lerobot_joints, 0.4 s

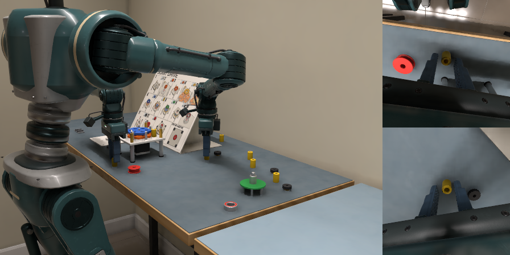R joints 80 22 -105 79 -96 71 -70, 497 -91 31, 0 0 -100, 77 64 -1, 30. L joints 60 29 -101 132 53 -90 90, 227 70 32, 0 0 -100, 26 97 0, 31. Torso joints 482. Base. Camera -480 -1050 455, 67 71 -24, 73 -69 0
{"right_j1.pos": 80.0, "right_j2.pos": 21.5, "right_j3.pos": -104.5, "right_j4.pos": 79.4, "right_j5.pos": -96.1, "right_j6.pos": 70.9, "right_j7.pos": -69.8, "right_grip.pos": 27, "left_j1.pos": 59.9, "left_j2.pos": 29.3, "left_j3.pos": -100.6, "left_j4.pos": 132.1, "left_j5.pos": 53.4, "left_j6.pos": -89.8, "left_j7.pos": 90.3, "left_grip.pos": 29, "t1.pos": 481.7, "forward.pos": 0.0, "left.pos": 0.0, "turn_left.pos": 0.0}

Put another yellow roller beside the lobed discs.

{"right_j1.pos": 80.0, "right_j2.pos": 21.3, "right_j3.pos": -104.4, "right_j4.pos": 78.8, "right_j5.pos": -95.9, "right_j6.pos": 71.0, "right_j7.pos": -70.3, "right_grip.pos": 19, "left_j1.pos": 59.8, "left_j2.pos": 29.2, "left_j3.pos": -100.7, "left_j4.pos": 132.2, "left_j5.pos": 53.2, "left_j6.pos": -89.9, "left_j7.pos": 90.5, "left_grip.pos": 24, "t1.pos": 481.7, "forward.pos": -0.1, "left.pos": 0.1, "turn_left.pos": 0.0}
